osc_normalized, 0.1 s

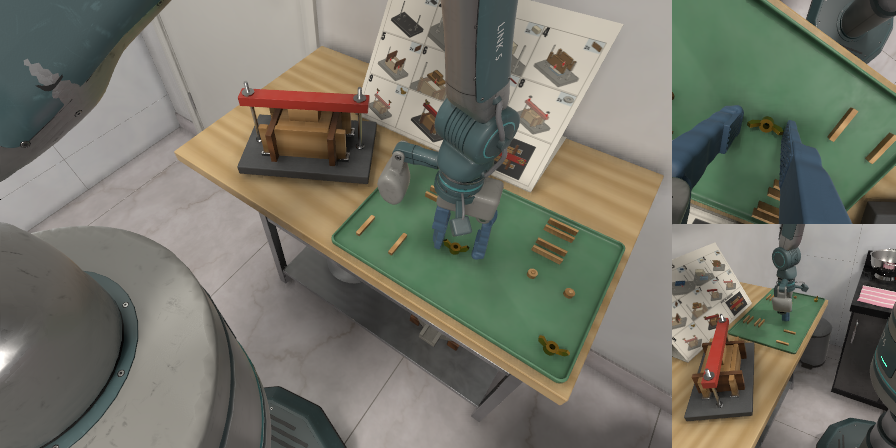R 476 -262 828, 0 0 -100, -2 100 0, 50. Camera 47 -293 1412, 53 29 -80, 43 -90 -5

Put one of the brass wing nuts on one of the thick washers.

[0.000, 0.000, -0.012, 0.000, 0.000, 0.000, -0.12]
